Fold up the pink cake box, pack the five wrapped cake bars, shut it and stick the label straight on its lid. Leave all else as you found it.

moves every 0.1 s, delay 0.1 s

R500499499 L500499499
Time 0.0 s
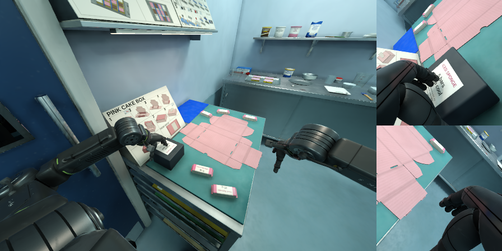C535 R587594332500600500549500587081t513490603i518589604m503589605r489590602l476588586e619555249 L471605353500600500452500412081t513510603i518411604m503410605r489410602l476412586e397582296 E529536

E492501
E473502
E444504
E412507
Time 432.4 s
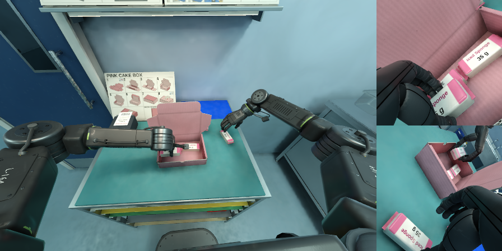C546 R560623367495599516405500467057t513504605i517574606m503575605r489575602l477576591e605569301 L485629336501599489507489401031t512485605i518441606m504442605r490442603l477443592e414564301 E495546

L499525499e511501505
L499516499e507501503
L499514498t500487498i500505499m500502500r500502499
Lt500495499i500501499m500501500r500501500
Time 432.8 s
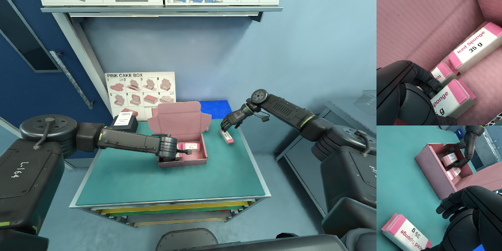C545 R560622368495598516405500467057t513504605i517574606m503575605r489575602l477576591e605569302 L486637337501600492509492401031t512486605i518442606m503443604r490443602l477443592e419562305 E495546

Lt500501500i500499500m500499501r500499500l500499500
L498513498i500498500m500497501r500498500l500498500
Lt499500500i500497501m500496502r500497500l500497500
Lt500500499i500497500m500494502r500496500l500496500
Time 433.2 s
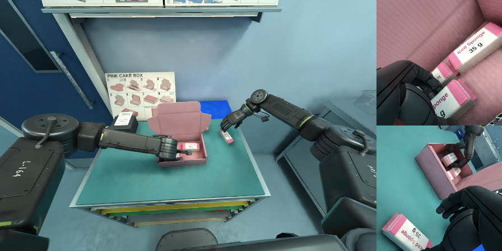C545 R560623368495599516405500467057t513504605i517574606m503575605r489575602l477576591e604569302 L486637338500600493509493401034t512490605i518441605m503445602r490442602l477442592e419562305 E495546

Lt500503499i500493500m500489503r500492500l500492500
Lt500504500i500490500m500484504r500490500l500489500
L498512498496500499500t500502500i500489500m501483504r500488500
Lt500499500i500489499m501482504r500486500
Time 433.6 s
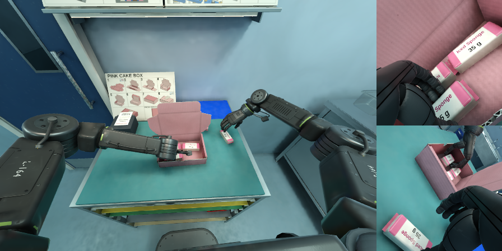C545 R560623368495599516405500467057t513504605i517574606m503575605r489575602l477576591e604569303 L486637337500600493509493401042t512493604i518436605m503441602r490438602l477432592e419562306 E495546

L498512501t500497500i500491499m501482504r500487500
Lm501484504r500490500
Li500498500m501486503l499499500
Lt500499500i500501500
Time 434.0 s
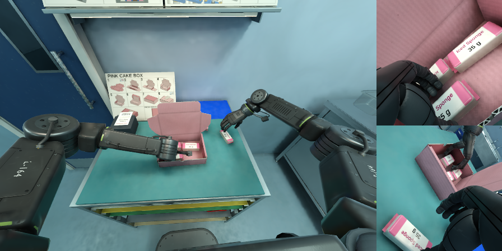C545 R560623368495599516405500467057t513504605i517574606m503575605r489575602l477576591e604569303 L486637337500600494510494401049t512491604i518427605m504432604r490429602l478430592e420562306 E495546

Li500504501m501488503r499496500
Li500504501r499497500
Li500503500r499498500
Li500502500m500489502r499499500
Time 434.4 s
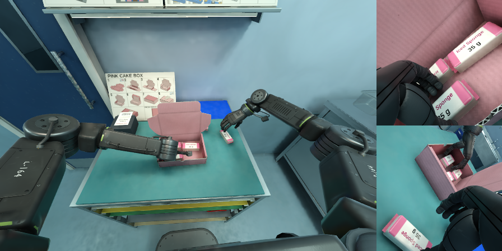C545 R560622368495598516405500467057t513504605i517574606m503575605r489575602l477576591e604569303 L486637338500600494510494401047t512490604i518430605m504431606r490427602l477429592e420562306 E495546

Lr499500500
Lm500490501
Lr500501500
L497508500
L494488498495502498500r500502501
L488463496495504497500m501490502e482464494
L478443490496509495500r501502500e465448483
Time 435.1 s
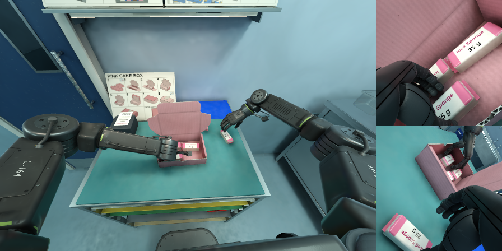C546 R560623368495599516405500467057t513504605i517574606m503575605r489575602l477576591e604569302 L486636336500600492509492401050t512490604i518431605m504424607r489429602l477429592e417559304 E495546

L468432480498513493500m500506499e448448468
L455438470499518491500m499509498e428467446
L444449466499523489500t500506500i500494500m499502498r500495500l500495500e419479426
L435461464499527487500m500498499l501496500
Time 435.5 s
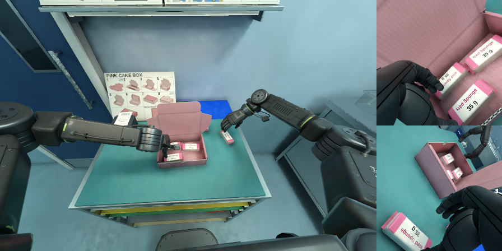C546 R560622367495599516405500467057t513504605i517574606m503575605r489575602l477576591e605569301 L476617330506599490494490401048t512490604i518431605m503428606r490430602l477429592e398546290 E495546

L430470463500529486500
L429475461500529485500r500498500l500499500
L431477461501528484500
L442480466502525485500
